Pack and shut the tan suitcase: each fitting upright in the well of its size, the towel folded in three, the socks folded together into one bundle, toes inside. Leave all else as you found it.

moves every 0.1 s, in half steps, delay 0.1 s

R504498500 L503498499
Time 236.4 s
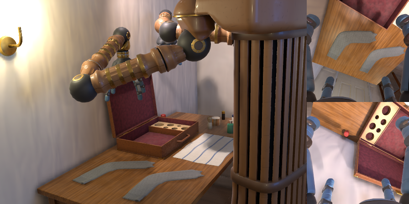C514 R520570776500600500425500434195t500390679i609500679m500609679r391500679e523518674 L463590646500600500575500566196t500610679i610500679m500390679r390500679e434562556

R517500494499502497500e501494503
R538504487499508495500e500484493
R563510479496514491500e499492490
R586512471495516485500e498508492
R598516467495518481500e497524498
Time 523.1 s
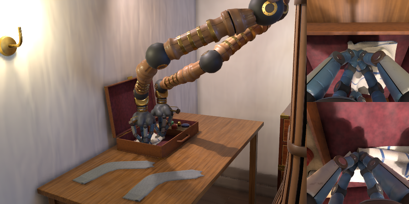C514 R506667713497600496402496479000t500493681i510502683m499510681r488501679e569555641 L481666675500600501403500477000t500509680i509499681m499490683r487497681e507539590

hold
hold
hold
hold
Rt500505495i491498492m501491495r506499497
hold
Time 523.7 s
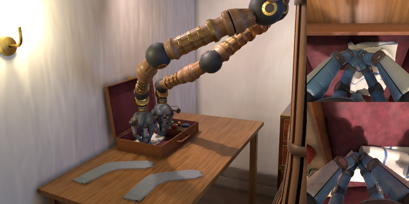C514 R507667714497600496403496477000t500493681i510502684m499510681r488501679e569555641 L481666675500600501403500477000t500509680i509499681m499490683r487497681e507539590

Rt500506495i488498491m501489494r508499496
Rt500515490i476499484m501478486r520500488
Rt500519488i471499481m501473482r524500485
Rr524500485
Rt500518489
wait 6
R504494493500504500500
R505490484500508500500
R502490476500510500500
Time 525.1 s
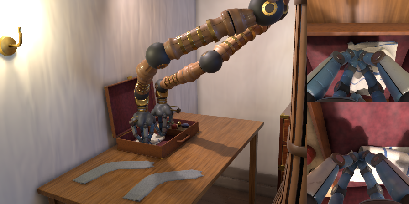C514 R507666713497600496402496478000t500492680i511501681m499509680r489500679e569554640 L481666675500600501403500477000t500509680i509499681m499490683r487497681e507539590

R501494470500512500500
R497504473
R496514479501502498500
R499522490e506518513
R502522497
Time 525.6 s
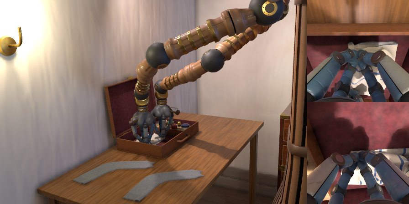C514 R506667706497600496401497486000t500492680i511501681m499509680r489500679e570553636 L481666675500600501403500477000t500509680i509499681m499490683r487497681e507539590

R504518500500500500500t500521490i468499484
R502510501
R502504501502500501500 L503498499
Rt500521488i468498481
R503504499500500500500
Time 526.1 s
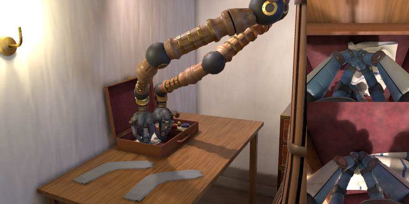C514 R506671706498600497401497486000t500493681i510502684m499509681r488500679e572556637 L481666675500600501403500477000t500509680i509499681m499490683r487497681e507539590

hold
hold
R503502502
R504502505500498500500
R505502507
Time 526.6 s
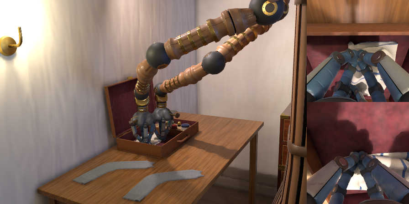C514 R506671706498600497401498486000t500493681i510502684m499510681r488501679e571556638 L481666675500600501403500477000t500509680i509499681m499490683r487497681e507539591

R507502511500498500500
R510502515502496501500
R512502516502496501500
R512502516500496500500
R511502518500496500500
